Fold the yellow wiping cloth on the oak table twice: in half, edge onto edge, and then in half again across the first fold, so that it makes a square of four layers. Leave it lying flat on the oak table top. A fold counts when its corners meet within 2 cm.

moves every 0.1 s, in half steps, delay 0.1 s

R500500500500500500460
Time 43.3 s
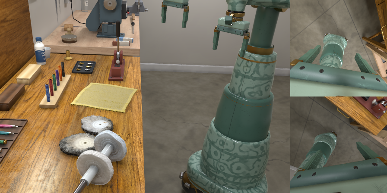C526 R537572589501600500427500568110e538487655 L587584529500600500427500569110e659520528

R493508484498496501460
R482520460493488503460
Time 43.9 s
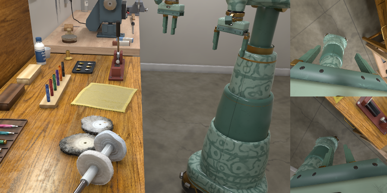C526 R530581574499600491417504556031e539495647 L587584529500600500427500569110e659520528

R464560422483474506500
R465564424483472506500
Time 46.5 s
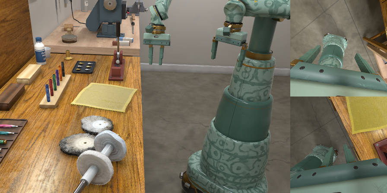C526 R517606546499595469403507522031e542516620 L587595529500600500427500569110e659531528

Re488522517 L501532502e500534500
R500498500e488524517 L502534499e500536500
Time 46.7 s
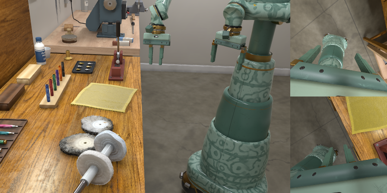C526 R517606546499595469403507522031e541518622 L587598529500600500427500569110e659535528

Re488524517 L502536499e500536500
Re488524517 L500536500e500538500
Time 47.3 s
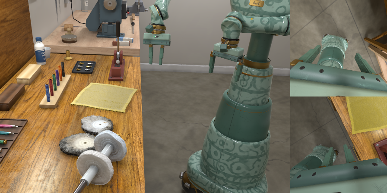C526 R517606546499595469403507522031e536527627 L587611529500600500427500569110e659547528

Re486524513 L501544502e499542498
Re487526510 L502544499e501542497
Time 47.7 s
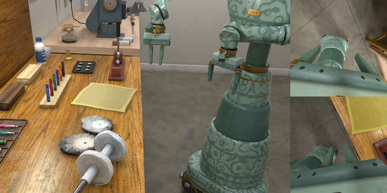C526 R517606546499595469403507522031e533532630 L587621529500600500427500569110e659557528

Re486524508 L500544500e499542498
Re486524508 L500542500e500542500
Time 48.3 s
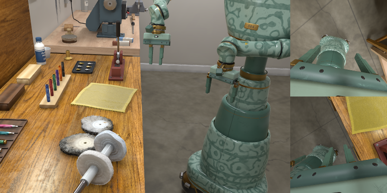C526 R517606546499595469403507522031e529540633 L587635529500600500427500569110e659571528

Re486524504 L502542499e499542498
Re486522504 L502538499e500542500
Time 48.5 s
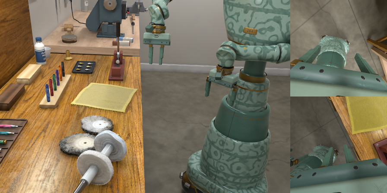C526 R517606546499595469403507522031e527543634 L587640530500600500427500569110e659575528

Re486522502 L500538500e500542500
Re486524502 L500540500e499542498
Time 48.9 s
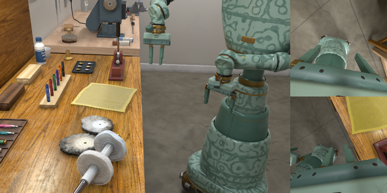C526 R517606546500595469403507522031e524548635 L587649529500600500427500569110e659585527

Re485522500 L501540502e499542498
Re487522500 L501540502e500542500
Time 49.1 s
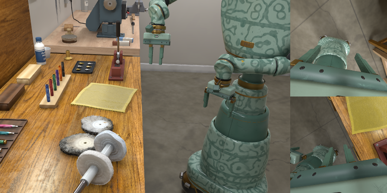C526 R517606546500595469403507522031e523551635 L587653529500600500427500569110e659589527

Re487522500 L500538500e500542500
Re487522500 L500538500e499542498
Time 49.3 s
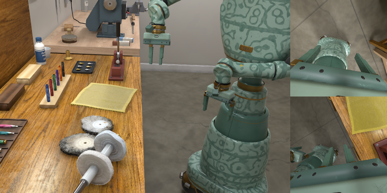C526 R517606546499595469403507522031e521553635 L587658530500600500427500569110e659594527

R500500500e487522500 L502538499e501542497
Re486522498 L502538499e501542497
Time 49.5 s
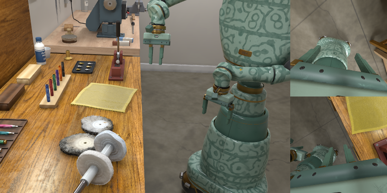C526 R517606546500595469403507522031e520555635 L587662530500600500427500569110e659598527

Re486522498 L500536500e500542500
Re486522498 L500532500e500542500
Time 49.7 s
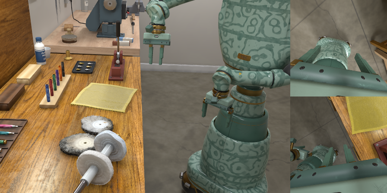C526 R517606546499595469403507522031e518558635 L587666529500600500427500569110e659603527

Re486522498 L500530500e500542500
Re488520497 L502530499e500538500
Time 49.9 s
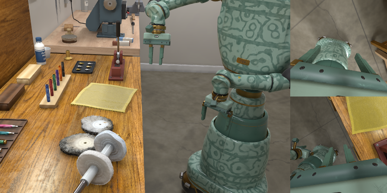C526 R517606546500595469403507522031e517560635 L587670529500600500427500569110e659608527

Re489516496 L500528500e500532500
Re490514498 L501526502e499526498
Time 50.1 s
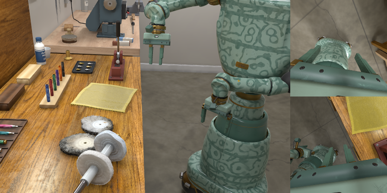C526 R517606546500595469403507522031e515562635 L587673529500600500427500569110e660612527

R502502499e492514497 L501524502e499524498
Re492514497 L502524499e499524498
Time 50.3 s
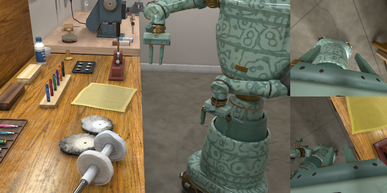C526 R517606546500595469403507522031e514564635 L587676530500600500427500569110e659615527

Re492512497 L502522499e499522498
Re493510499 L500518500e499520498
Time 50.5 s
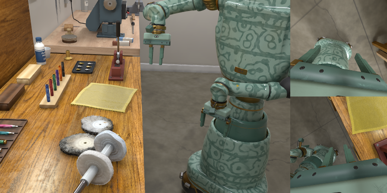C526 R517606546500595469403507522031e513565634 L587679530500600500427500569110e660618526

L500514500e499516498
L500512500e500514500
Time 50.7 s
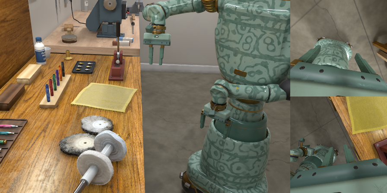C526 R517606546500595469403507522031e512566634 L587681530500600500427500569110e660620526

R501502502 L500512500e500512500
L500510500e500510500
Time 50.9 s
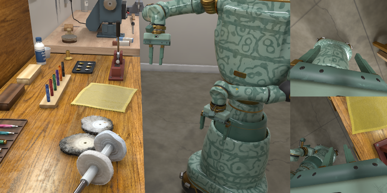C526 R517606546500595469403507522031e512567634 L587682529500600500427500569110e659622526

R500500500 L500506500
hold
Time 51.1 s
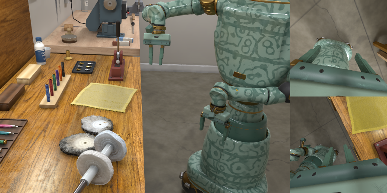C526 R517607546500595469403507522031e512568634 L587684529500600500427500569110e659623526

hold
hold
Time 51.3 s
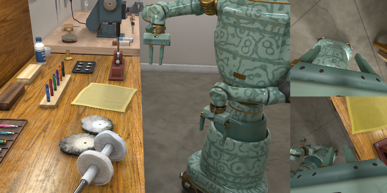C526 R517606546500595469403507522031e512568634 L587684529500600500427500569110e659623526

L502502499
R500498500e497504499 L502508499e502508499
Re495508498 L501514502e500516500
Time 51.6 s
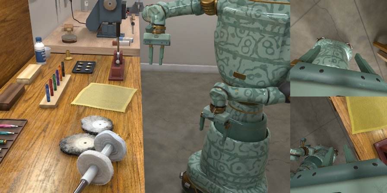C526 R517606546500595469403507522031e512568634 L587684529500600500427500569110e659623526

Re492510497 L501518502e500522500
Re491512495 L500522500e499526498
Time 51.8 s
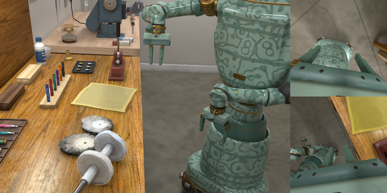C526 R517606546500595469403507522031e511569634 L587686529500600500427500569110e659625526

R503498501e489516496 L502528499e499530498
Re489518494 L500532500e499534498
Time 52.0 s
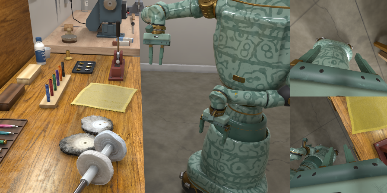C526 R517606546500595469403507522031e510570633 L587688530500600500427500569110e659627526

Re486520493 L501536502e499538498
R500498500e485520491 L500540500e499542498
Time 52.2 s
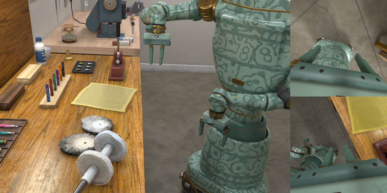C526 R517606546500595469403507522031e509572633 L587692530500600500427500569110e660631526

Re485522491 L500540500e499542498
Re485522491 L500540500e498542496
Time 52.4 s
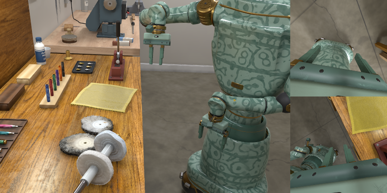C526 R517606546500595469403507522031e507574632 L587697530500600500427500569110e660636525

Re486522489 L500540500500500500500e500542496
R502500499e486522489 L500538500e499542498
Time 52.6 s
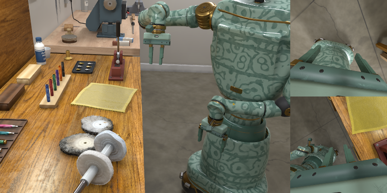C526 R517606546500595469403507522031e506577631 L587701530500600500427500569110e659640525

Re486522489 L500536500e499538498
Re489520490 L501532502e501536497
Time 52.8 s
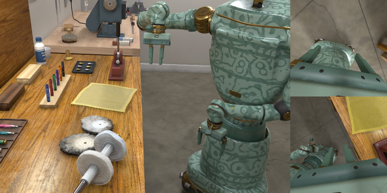C526 R517606546500595469403507522031e504579630 L587706529500600500427500569110e659645525

R500500500e490518492 L501528502e500532496
R500502500e491516491 L500524500e499526498
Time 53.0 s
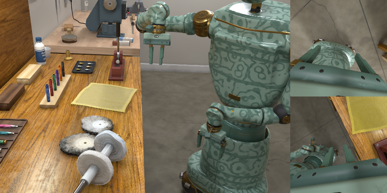C526 R517606546500595469403507522031e503581628 L587709530500600500427500569110e659649524

Re493512494 L499520498e499520498
L500514500e499514498
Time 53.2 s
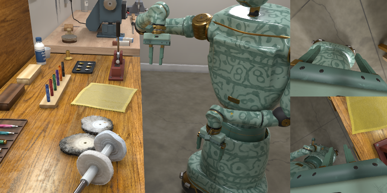C526 R517606546500595469403507522031e501583627 L587712530500600500427500569110e659652524

L500506500e501508497
Le502502499
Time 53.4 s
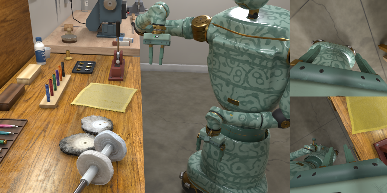C526 R517606546500595469403507522031e501584627 L587714530500600500427500569110e659654524

hold
hold
hold
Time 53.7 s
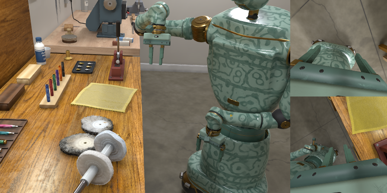C526 R517606546500595469403507522031e501584627 L587714529500600500427500569110e659654524

hold
Re502478510
Re504464518
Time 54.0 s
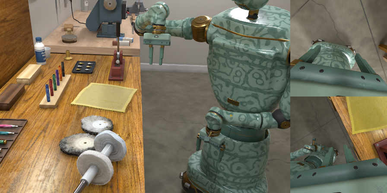C526 R517607546500595469403507522031e501584627 L587714529500600500427500569110e659654524

Re505468515
Re505472511
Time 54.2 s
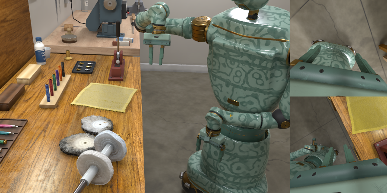C526 R517607546500595469403507522031e501580628 L587714529500600500427500569110e659654524

Re506468513
Re505474511
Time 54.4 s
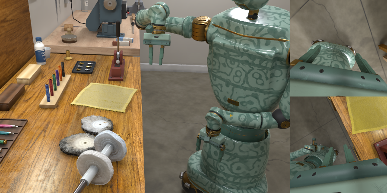C526 R517607546500595470403507522031e502577630 L587714530500600500427500569110e659654524

Re505476511
Re504478509
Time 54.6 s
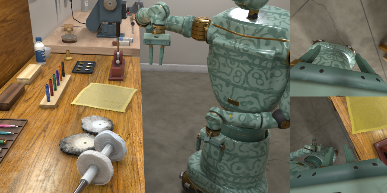C526 R517607546500595469403507522031e502574631 L587714529500600500427500569110e659654524

Re504474509
Re504476505
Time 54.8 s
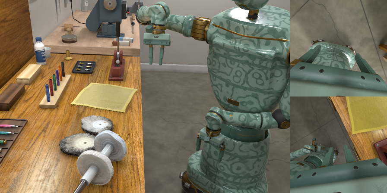C526 R517607546500595469403507522031e503571632 L587714530500600500427500569110e659654524

Re505478506 Le500500500
Re506480508
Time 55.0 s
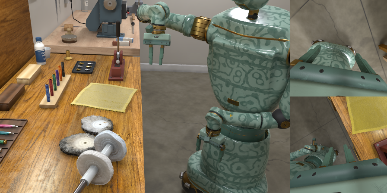C526 R517606546500595470403507522031e503568633 L587714529500600500427500569110e659654524

Re508478507
Re508474503
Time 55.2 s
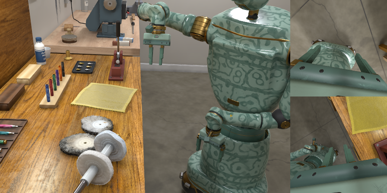C526 R517607546500595469403507522031e504566633 L587714529500600500427500569110e659654524

Re507476506
Re509472505
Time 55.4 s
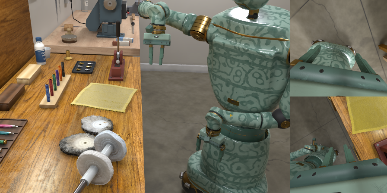C526 R517606546500595469403507522031e505563634 L587714530500600500427500569110e659654524

Re510470507
R503498501e511468504
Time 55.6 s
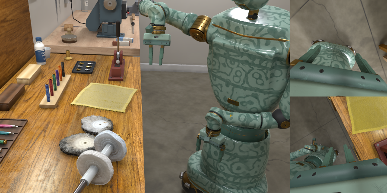C526 R517607546500595469403507522031e506560634 L587714529500600500427500569110e659654524

Re510470502
R500500500
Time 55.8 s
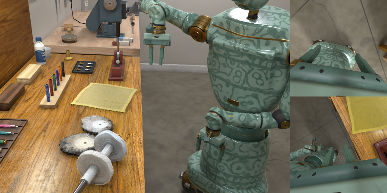C526 R517606546500595469403507522031e507557635 L587714529500600500427500569110e659654524

hold
hold
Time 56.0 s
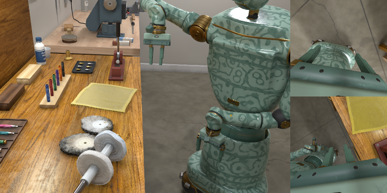C526 R517607546499595470403507522031e508555635 L587714530500600500427500569110e659654524

hold
hold
R475498494
